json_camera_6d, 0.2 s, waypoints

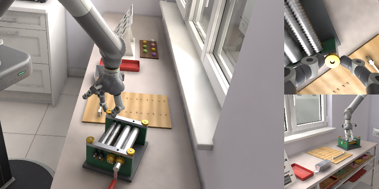R -134 64 1185, -10 84 54, -72 -43 54, 26, tips 0 -24 176, 30 125 157, 0 25 178, -30 124 157. Base. Camera 858, 10 -83 -54
{"arm": {"position": [-0.134, 0.064, 1.185], "rotation": [-0.685, 0.337, -0.646, -0.722, -0.435, 0.538], "gripper": 0.026, "thumb": [0.000, -0.024, 0.176], "index": [0.030, 0.125, 0.157], "middle": [0.000, 0.025, 0.178], "ring": [-0.030, 0.124, 0.157]}, "base": [0.000, 0.000, 0.000]}

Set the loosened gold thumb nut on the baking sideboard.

{"arm": {"position": [-0.134, 0.063, 1.185], "rotation": [-0.685, 0.337, -0.646, -0.722, -0.435, 0.538], "gripper": 0.009, "thumb": [0.000, -0.018, 0.173], "index": [0.030, 0.120, 0.162], "middle": [0.000, 0.009, 0.173], "ring": [-0.030, 0.119, 0.162]}, "base": [0.000, 0.000, 0.000]}
